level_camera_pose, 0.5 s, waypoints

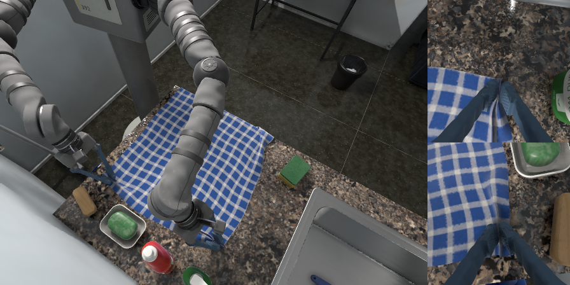R -304 754 282, 42 86 -27, -54 0 -84, 3. L 39 756 91, 46 85 -27, -56 4 -83, 3. Camera 774, 4 87 48, 100 -4 0
R424688320542586473446500416003 L510689273546585473444504417003

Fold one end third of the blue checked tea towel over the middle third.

R424686320542586473446500416006 L510687273546585473444504417005
